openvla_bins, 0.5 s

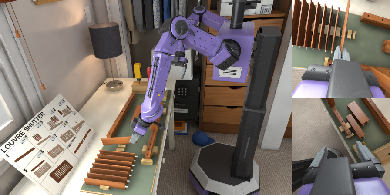R 181 -139 1287, -26 96 -7, -85 -20 49, 94. L -60 197 944, -40 73 55, 20 -52 83, 7. Base. Camera 746, -9 -86 -50

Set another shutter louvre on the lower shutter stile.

128 128 128 128 128 128 255 134 79 117 112 164 67 0 128 128 128
